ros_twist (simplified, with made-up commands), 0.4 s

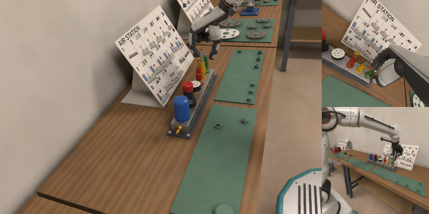R 663 -168 113, 0 0 -100, 100 1 0, 27, tips 22 43 176, 34 90 178, 9 91 178, -14 57 92, -31 56 84. Base. Camera 396 801 598, 38 -72 -58, -92 -37 -13

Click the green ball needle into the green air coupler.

twist: {linear: {x: 0.001, y: -0.001, z: 0.110}, angular: {x: 0.00, y: 0.00, z: 0.00}}
gripper: {position: 0.027}
thumb: {thumb_x: 0.000, thumb_y: 0.000, thumb_z: 0.000}
index: {index_x: 0.000, index_y: 0.000, index_z: 0.000}
middle: {middle_x: 0.000, middle_y: 0.000, middle_z: 0.000}
ring: {ring_x: 0.000, ring_y: 0.000, ring_z: 0.000}
little: {little_x: 0.000, little_y: 0.000, little_z: 0.000}
cmd_vel: {linear: {x: 0.000, y: 0.000}, angular: {z: 0.000}}
